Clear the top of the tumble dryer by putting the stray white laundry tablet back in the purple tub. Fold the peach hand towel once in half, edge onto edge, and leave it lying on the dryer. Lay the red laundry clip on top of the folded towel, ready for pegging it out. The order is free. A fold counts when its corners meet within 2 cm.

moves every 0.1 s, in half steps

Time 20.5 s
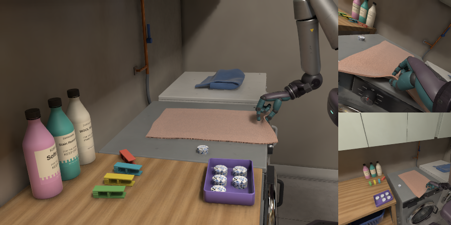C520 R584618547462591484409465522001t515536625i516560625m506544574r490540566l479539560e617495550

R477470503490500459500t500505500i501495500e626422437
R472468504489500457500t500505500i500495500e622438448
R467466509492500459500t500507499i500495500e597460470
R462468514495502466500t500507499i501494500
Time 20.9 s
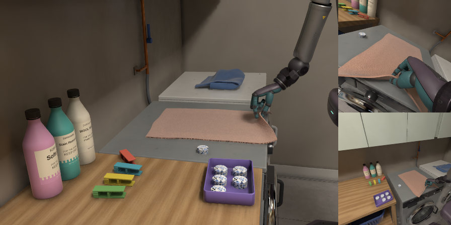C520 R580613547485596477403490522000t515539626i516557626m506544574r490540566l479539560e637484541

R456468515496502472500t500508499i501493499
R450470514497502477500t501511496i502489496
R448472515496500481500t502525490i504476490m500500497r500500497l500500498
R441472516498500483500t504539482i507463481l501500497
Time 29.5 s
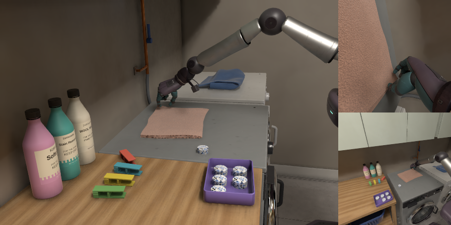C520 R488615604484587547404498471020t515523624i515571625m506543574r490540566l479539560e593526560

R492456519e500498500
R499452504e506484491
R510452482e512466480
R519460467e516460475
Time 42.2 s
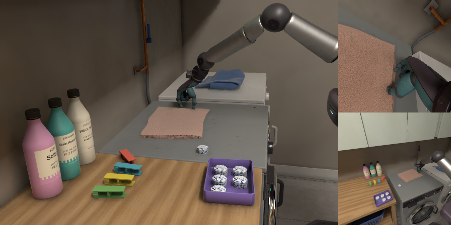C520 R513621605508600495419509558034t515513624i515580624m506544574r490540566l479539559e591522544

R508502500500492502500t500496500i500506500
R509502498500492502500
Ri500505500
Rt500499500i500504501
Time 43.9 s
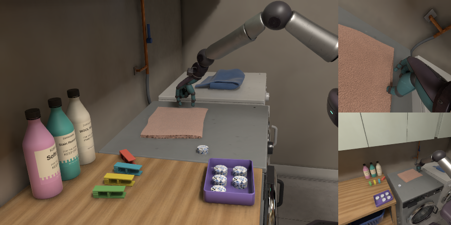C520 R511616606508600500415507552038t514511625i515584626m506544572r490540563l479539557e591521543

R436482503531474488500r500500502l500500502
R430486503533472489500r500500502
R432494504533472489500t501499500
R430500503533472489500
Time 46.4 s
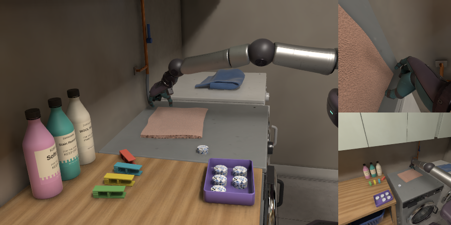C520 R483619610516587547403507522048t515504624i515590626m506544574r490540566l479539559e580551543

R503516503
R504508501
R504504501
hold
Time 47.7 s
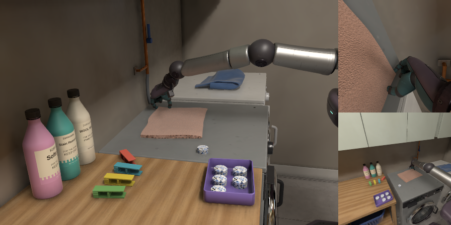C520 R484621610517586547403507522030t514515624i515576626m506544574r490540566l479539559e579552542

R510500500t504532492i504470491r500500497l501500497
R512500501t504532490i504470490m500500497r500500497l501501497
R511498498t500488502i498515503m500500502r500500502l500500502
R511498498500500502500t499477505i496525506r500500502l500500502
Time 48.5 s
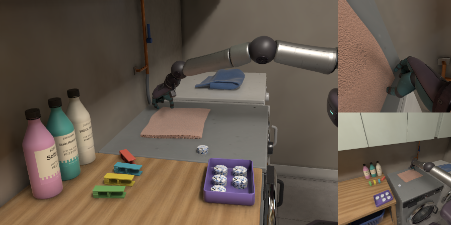C520 R486621609517586547403507522035t514511625i514579625m506544574r490540566l479539559e580549540

Rt501499500
Rt501502500i500498500
Rt502504500
Rt502505500
R502498500t502506500
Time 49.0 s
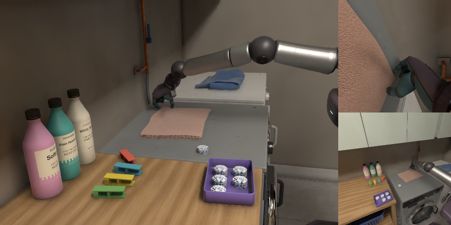C520 R487621609517586547403507522032t514512625i515575625m506544574r490540566l479539559e580549540

Rt502507500
Rt501507500
Rt501506500
Rt501505500
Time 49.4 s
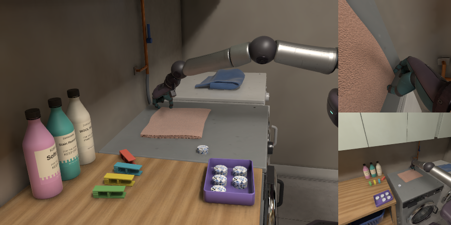C520 R487621609517586547403507522026t515518625i515575625m506544574r490540566l479539559e580549540

hold
hold
R504500501501500504500
R506498501502500509500t501503499
R506498501502500509500
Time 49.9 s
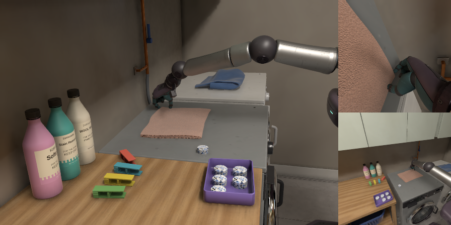C520 R487621609515586548403505522024t515520625i515575625m506544574r490540566l479539559e580548539

Rt502502499
hold
Rt502500500
hold
Ri505494500
Ri505494501
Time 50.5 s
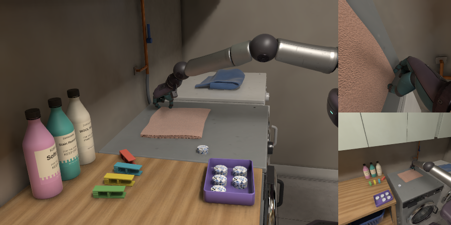C520 R487621609514586548402503522023t515520624i516574625m506544574r490540566l479539559e580547538

Ri504494501
Ri503494501
Ri502494501
Ri501492500
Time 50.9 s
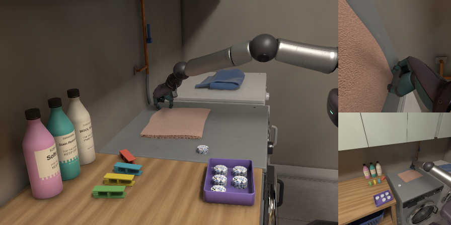C520 R487620609514586548402503522023t515519624i521570628m506544574r490540566l479539559e580547538

Ri500491499
Ri500489498
Ri500487497
Ri500487496
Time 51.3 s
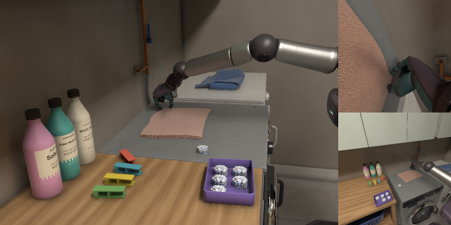C520 R487621609514586548402503522019t515519624i522562627m506544574r490540566l479539559e580547538

Ri499490497
Ri499496499
Ri499499500
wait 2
R502492500
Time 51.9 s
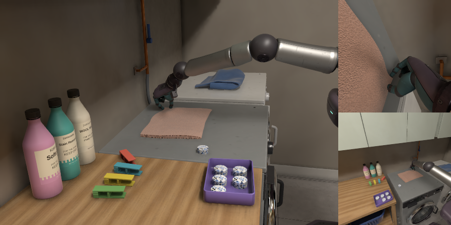C520 R487621609514586548403503522017t515519624i521557626m506544574r490540566l479539559e580547538

R502482500
R502470500
R504460501
R504460501
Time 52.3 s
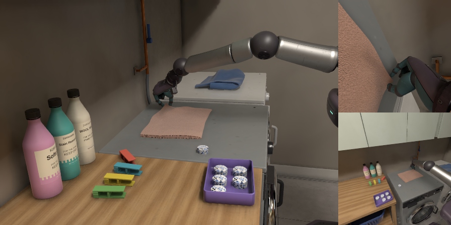C520 R487616609514586548402503522014t517521624i521556625m506544574r490540566l479539559e581544538

R502464500
R502476500
hold
hold
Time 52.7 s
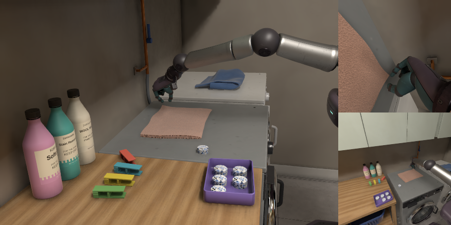C520 R487612609514586548402503522014t517521624i521555625m506544574r490540566l479539559e581542538

hold
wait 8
R509496526503492507500
R515494554503482513500
R521492582506474520500
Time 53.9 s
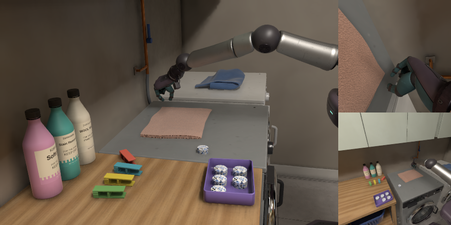C520 R488612615507586550401498516014t517521624i521555625m506544574r490540566l479539559e582539540

R523494593506470522500
R524492597508468522500
R524492597508468522500
R522490595509468524500e587498674
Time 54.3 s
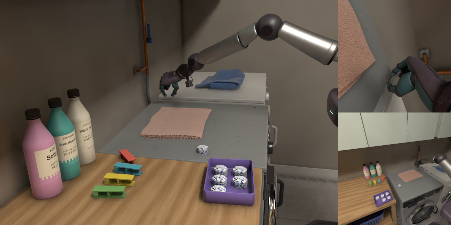C520 R491611632486583553401486496014t517521624i521555625m506544574r490540566l479539559e591531562

R521488593507468524500e597528674
R521486594507468524500
R520486598507468524500
R522486597507470524500
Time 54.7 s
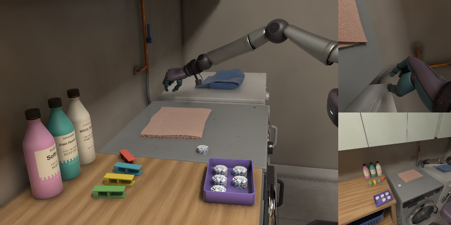C520 R493609647465578553406473477014t517521624i521555625m506544574r490540566l479539559e608539591

R522488589508474522500
R519494565505480515500
hold
hold
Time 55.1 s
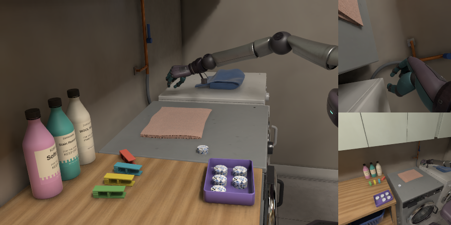C520 R495608658453573550412467467014t517521624i521555625m506544574r490540566l479539559e617553602

R500498498
hold
hold
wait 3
R501498494
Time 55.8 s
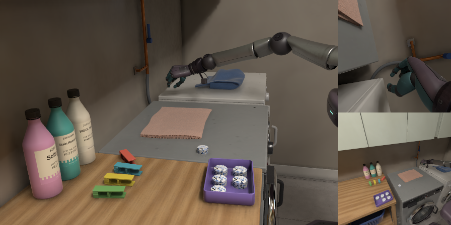C520 R495608658453573550412467466014t517521624i521555625m506544574r490540566l479539559e617553602

R499498494
hold
hold
hold
R506496473498502500500t499502500i497509500
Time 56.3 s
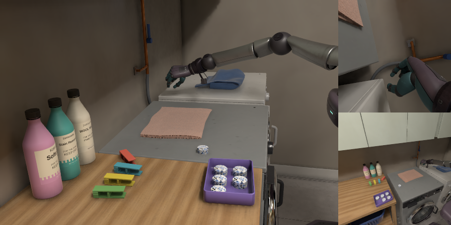C520 R495608658453573550412467466014t517521624i521555625m506544574r490540566l479539559e617553602

R510496445495502497500t498490500i494527500
R515492409491504494500
R520494390488506491500
R523494374488506491500t500497500
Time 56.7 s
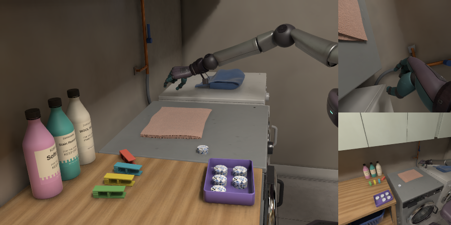C520 R497608645456576548410468470036t515512624i515581625m506544574r490540566l479539559e621543602

R524494370486506491500
R524494368486506491500
R522494368484506488500
R523494366484506488500
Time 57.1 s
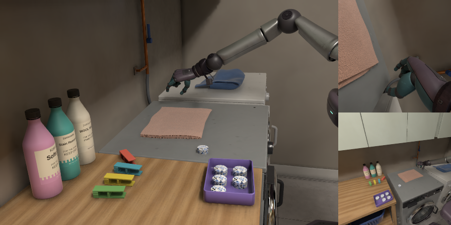C520 R500607622462582542408470476037t515511624i515582625m506544574r490540566l479539559e621528595

R522494368484506488500e481426435
R522494368486506491500e481434435
R522496370486506491500e479438428
R522496368486506489500e477438419
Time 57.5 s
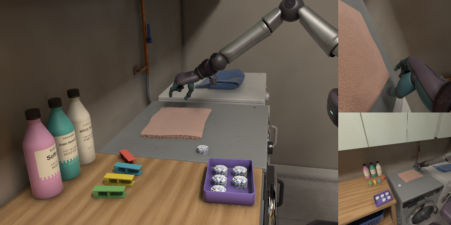C520 R504607598469588536405474482037t515511624i515582625m506544574r490540566l479539559e618516584

R522496368484508488500e476442413
R524498368486508489500e476448411
R524500370486506491500
R524502370486506491500
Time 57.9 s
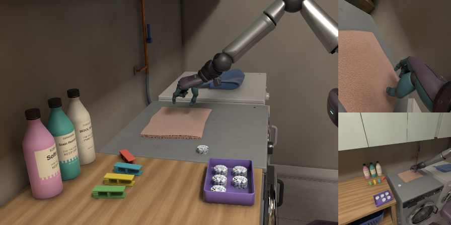C520 R508607575476593529403478488037t515511624i515582625m506544574r490540566l479539559e615507570

R522504370484506490500
R522506370484506488500
R522508370486506489500e483478417
R522508370486506489500
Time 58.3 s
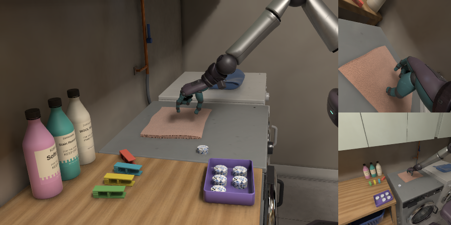C520 R511608551482596521402483494037t515511624i515582625m506544574r490540566l479539559e612501555

R524508370486506491500
R524508370486506491500
R524508370484506490500
R524508370484506488500
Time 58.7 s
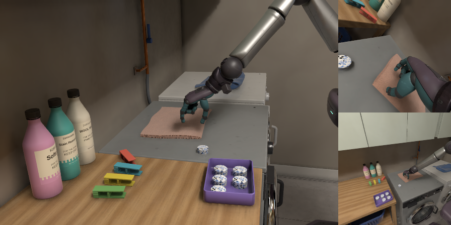C520 R515609528488599512401489499037t515511624i515582625m506544574r490540566l479539559e609500545

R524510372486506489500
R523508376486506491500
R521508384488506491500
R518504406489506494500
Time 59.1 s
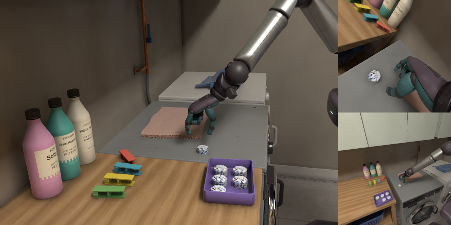C520 R519611506495600504400495503037t515511624i515582625m506544574r490540566l479539559e606502539

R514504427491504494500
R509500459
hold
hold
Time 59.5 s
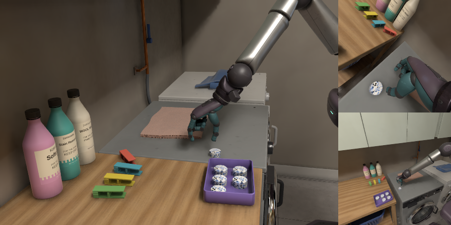C520 R520612496498600501400498505037t515511624i515582625m506544574r490540566l479539559e604503536

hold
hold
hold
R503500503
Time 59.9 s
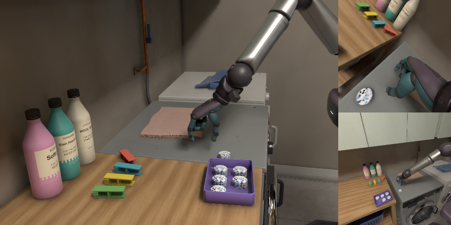C520 R520612496498600500400498505037t515511624i515582625m506544574r490540566l479539559e604503536

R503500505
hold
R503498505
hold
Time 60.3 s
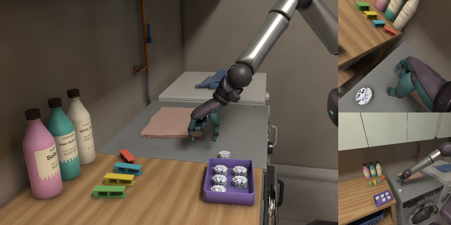C520 R520612496498600500400498505037t515511624i515582625m506544574r490540566l479539559e604503536

hold
hold
R524500485500496500500
R546502469500492500500
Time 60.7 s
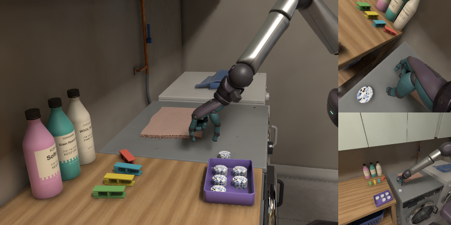C520 R522612495498600500400498504037t515511624i515582625m506544574r490540566l479539559e605503536

R570504450500486500500
R580506444500486502500
R572516450498486500500
R553528464
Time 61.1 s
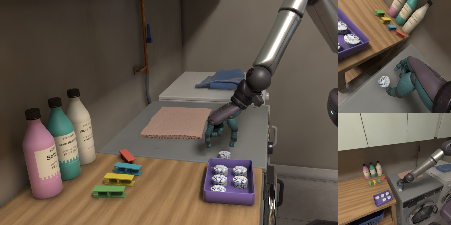C520 R534614486497600500400497496037t515511624i515582625m506544574r490540566l479539559e608499532

R529540482500494500500
R514542493500498500500
R506530499
hold
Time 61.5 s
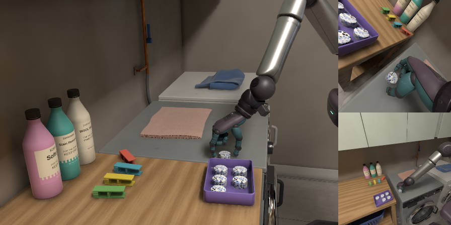C520 R537621484498600500400498494037t515511624i515582625m506544574r490540566l479539559e606502529

hold
hold
Rt500507500i500495500
hold
Ri500495500
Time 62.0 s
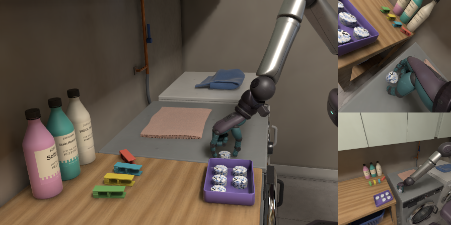C520 R537621484498600500400498494030t515516624i515579625m506544574r490540566l479539559e605502529

Rt500504500i500495500
Ri500495500
Rt500503500i500495500
Rt500503500i500495500
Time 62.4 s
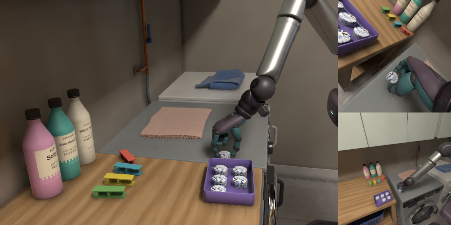C520 R537621484498600500400498494024t515520624i515573625m506544574r490540566l479539559e605502529

Rt500504500i500495500
Ri500495500
Rt500501500i500498500
Rt500505499i501494498m500500499r500500499l500500499
Rt500510498i501490497m500500497r500500497l501500497
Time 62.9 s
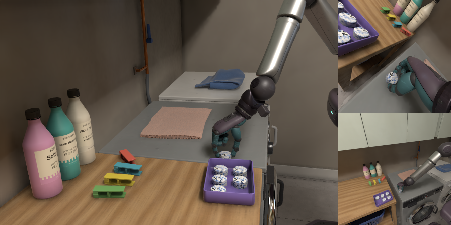C520 R537621484498600500400498494020t515521624i515570625m506544574r490540566l478539559e605502529

R502496500t501511498i502489498
R502474498t501512498i501490498m500500497r500500497l501501497
R502446492m500500497r500500497l501500498
R502420474500492500500i501489498m500500497l500500498
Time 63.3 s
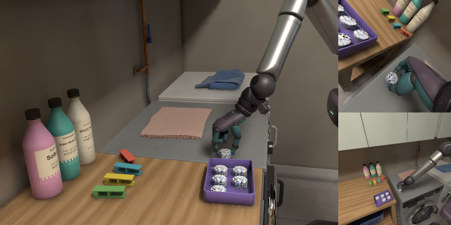C520 R537617484498600500400498494019t515522624i515569625m507544570r490540562l479540556e607500530

R501406449500486500500m500500497r500500497l500500498
R500406424500478500500
R500414406500474500500i501489497m500500497r500501497l500501498
R499430391500472500500
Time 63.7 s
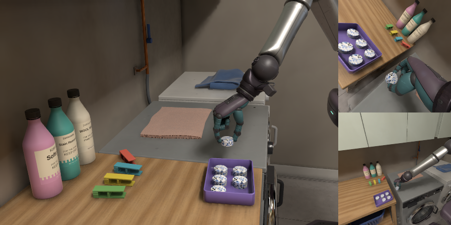C520 R536602472497600500401497483019t515523624i515569626m507544566r491540559l479540553e612496531

R499448381500470500500m500500497l500501498
R499470373500470500500m500501498r499501499
R499486371498472500500
R500498369498472500500
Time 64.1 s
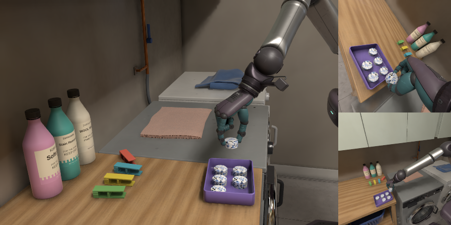C520 R535595450498600500406498466019t515522624i515569625m507545563r490541557l478541551e606501527

R499504371498472502500m500501499r500501499l500501499
R498512375500472502500
R499520383500474502500
R500522406500480500500
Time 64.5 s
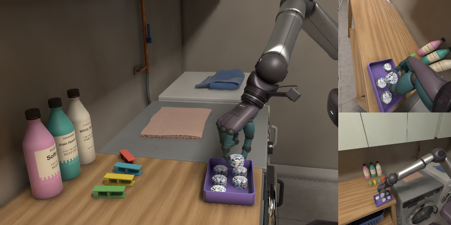C520 R534597428498600499413498451020t515522624i515569625m507546562r490542556l478542551e597512517

R501520431498484500500
R502510462
R501504484
Re502500490
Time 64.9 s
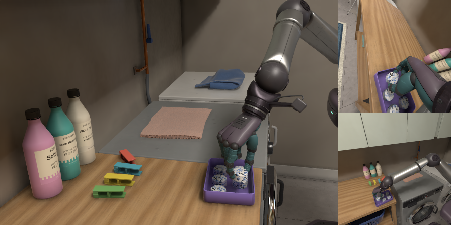C520 R534600418499600499417498445020t515522624i515569625m507546562r490542556l478542551e594518512

hold
R502498502500500502500
hold
hold
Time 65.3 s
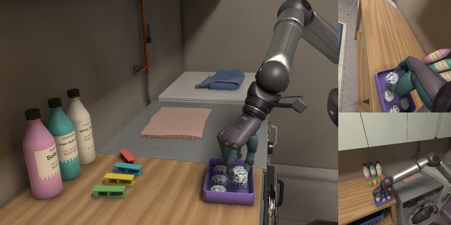C520 R534600418498600499417497445020t515522624i515569625m507546562r490542556l478542551e594518511

R499514504
R494534507
R494548507
R497550505
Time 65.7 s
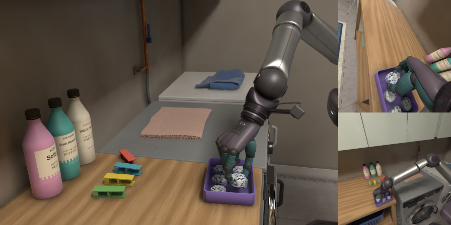C520 R533605419498600499417497445020t515522624i515569625m507546562r490542556l478542551e593520511

R500546502
R502542500
R502528500
hold
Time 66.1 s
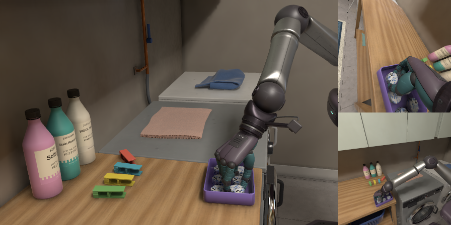C520 R533613419498600498417497445020t515522624i515569625m507546562r490542556l478542551e592523509

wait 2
Rt501508498i501492498r500501500
Rt500503500i500497500
R503502503t500499500i500501500r500499500
Rt500497500i500503500r500499500
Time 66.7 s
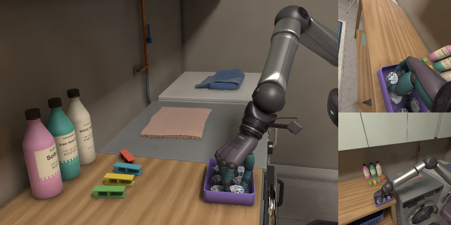C520 R533613419498600498417497445022t515521624i515571625m507546562r490542556l478542551e592523509

Rt500495500i500505500
Rt500495500i500506500m500499505r500499504l500498504
Rt500495500m500499506l500499503
Rt500496500m500500506r500499507l501498505
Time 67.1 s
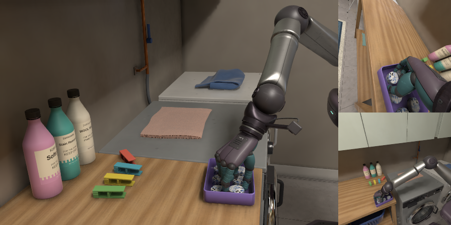C520 R533613419498600499417497445029t515516624i515577625m507544567r490541560l478541554e592523509

R502494500m500500506l500499503
R502474500m500499505r500500504
R500448502t501500500m500499504l500500502
R489420504499502504500t500502500r500500502
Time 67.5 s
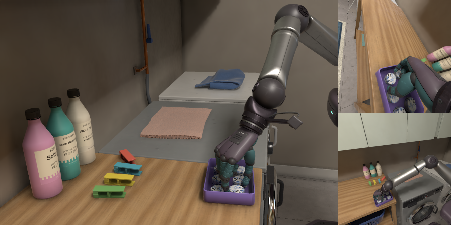C520 R533608419498600498417497445031t515515624i515577625m507544573r490541565l478539557e592522510

R472406506496502509500t500502500l501500502
R443412510494504519500e512478509
R415430514490504528500l500500501e510486500
R396444516488506536500l500500501
